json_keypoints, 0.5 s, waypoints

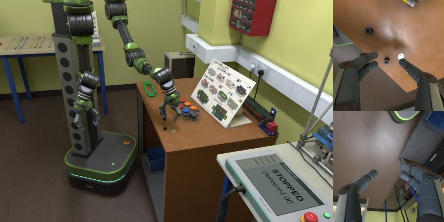R 206 -467 75, 16 0 -99, 55 83 9, 50, tips 0 -34 146, 12 33 146, -12 33 146. L 580 -255 72, -8 3 -100, 95 -29 -9, 47, tips 0 33 146, 12 -31 146, -12 -31 146. Base. Camera 835 -1461 826, -19 84 -50, 97 24 4
{"right": {"points": [187.4, -467.7, 193.2, 187.0, -496.5, 71.6, 225.5, -438.4, 77.8], "thumb": [0.0, -34.0, 145.7], "index": [11.5, 33.1, 146.4], "middle": [-11.5, 33.1, 146.4]}, "left": {"points": [589.5, -258.8, 191.6, 611.3, -264.9, 69.1, 547.8, -245.9, 74.9], "thumb": [0.0, 32.5, 145.6], "index": [11.5, -31.1, 146.3], "middle": [-11.5, -31.2, 146.3]}, "base": [0.0, 0.0, 0.000]}

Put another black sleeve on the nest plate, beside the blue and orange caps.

{"right": {"points": [187.4, -467.1, 193.5, 186.8, -496.2, 71.8, 225.8, -437.6, 78.2], "thumb": [0.0, -33.9, 145.9], "index": [11.5, 33.4, 146.4], "middle": [-11.5, 33.4, 146.4]}, "left": {"points": [578.4, -288.0, 174.3, 599.4, -295.2, 51.8, 536.9, -274.9, 57.7], "thumb": [0.0, 32.4, 145.7], "index": [11.5, -30.5, 146.3], "middle": [-11.5, -31.4, 146.2]}, "base": [0.0, 0.1, 0.000]}
